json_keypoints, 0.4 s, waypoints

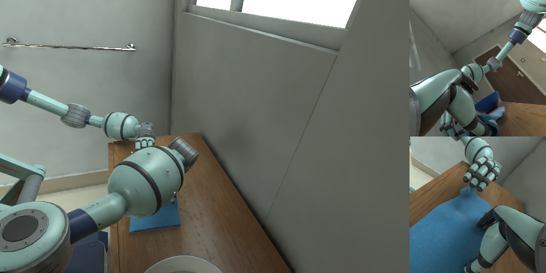R 602 -159 28, -1 -13 -99, 11 99 -13, 80, tips 15 0 124, 21 94 126, 4 94 125, -13 95 121. L 525 -61 60, -15 -86 -48, 8 48 -88, 80, tips 15 1 125, 21 -94 125, 4 -94 125, -13 -94 122. Camera 473 -627 548, 37 76 -53, 92 -37 11
{"right": {"points": [603.5, -142.9, 146.4, 596.6, -208.1, 34.2, 607.0, -109.9, 20.8], "thumb": [14.6, -0.4, 124.3], "index": [21.0, 94.1, 125.8], "middle": [3.7, 94.4, 124.9], "ring": [-12.8, 94.9, 121.2]}, "left": {"points": [542.3, 42.3, 117.9, 528.9, -37.4, 15.9, 520.9, -85.3, 103.8], "thumb": [14.7, 1.1, 124.6], "index": [20.8, -94.2, 125.3], "middle": [3.9, -94.5, 125.3], "ring": [-12.9, -94.4, 122.1]}}

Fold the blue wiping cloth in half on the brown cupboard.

{"right": {"points": [603.8, -142.8, 145.6, 596.8, -208.3, 33.6, 607.3, -109.9, 19.9], "thumb": [14.7, -0.3, 124.3], "index": [21.0, 95.1, 124.8], "middle": [3.7, 94.9, 124.9]}, "left": {"points": [537.6, 22.4, 117.6, 524.1, -57.1, 15.6, 516.3, -105.2, 103.4], "index": [21.0, -94.2, 124.9], "middle": [3.9, -94.6, 125.3], "ring": [-12.9, -94.6, 122.1]}}
